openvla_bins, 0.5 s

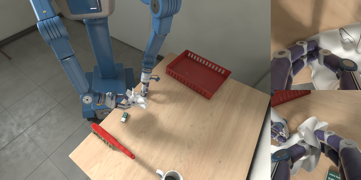R -23 71 847, 92 17 34, 8 79 -61, 0, tips 0 -7 146, 12 4 147, -12 5 147. L 50 29 960, -12 91 40, -26 36 -90, 0, tips 0 1 144, 12 -4 146, -12 -4 146. Camera 799, -2 -61 -80

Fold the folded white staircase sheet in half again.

128 137 122 152 136 141 1 128 128 128 128 128 128 128 128 128 128 128 128 128 128 128 0 128 128 128 128 128 128 128 128 128
